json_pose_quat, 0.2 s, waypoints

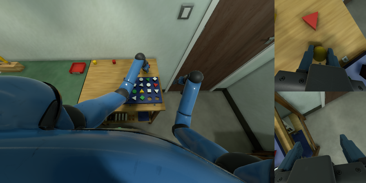R 586 -215 880, 43 0 -90, 0 -100 0, 94. L 716 94 815, 36 -19 -91, -48 -88 0, 33. Base. Camera 94 17 1486, 48 13 -87, 25 -97 0
{"right": {"position": [0.586, -0.215, 0.880], "rotation": [0.002, 0.975, 0.000, 0.222], "gripper": 0.094}, "left": {"position": [0.716, 0.094, 0.815], "rotation": [0.050, 0.947, -0.242, 0.203], "gripper": 0.033}, "base": [0.000, 0.000, 0.000]}

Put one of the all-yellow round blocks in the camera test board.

{"left": {"position": [0.714, 0.096, 0.823], "gripper": 0.000}}
